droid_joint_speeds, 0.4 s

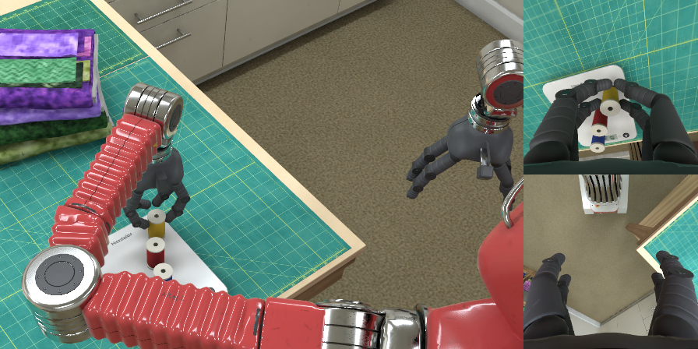R joints 97 6 -68 98 97 -111 4, 395 56 233, 0 0 -100, 0 100 0, 126, tips 18 -74 147, 18 74 147, -18 74 147, -18 -74 147. L joints 29 83 -22 102 -95 95 -47, 406 538 67, 0 0 -100, 47 -88 0, 1, tips 18 11 143, 18 -6 141, -18 -21 146, -18 20 146. Torso joints 445. Camera -527 375 1218, 67 -1 -74, 9 -99 9

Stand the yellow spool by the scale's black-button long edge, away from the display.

[0.00, 0.00, 0.00, 0.00, 0.00, 0.00, 0.00, 0.00, 0.000, 0.000, 0.000, 0.000, 0.000, 0.000, 0.000, 0.000, 0.000, 0.000, 0.000, 0.000, -0.01, -0.01, -0.01, 0.00, -0.01, -0.01, 0.00, 0.99, 0.000, 0.000, 0.000, 0.000, 0.000, 0.000, 0.000, 0.000, 0.000, 0.000, 0.000, 0.000, 0.000]
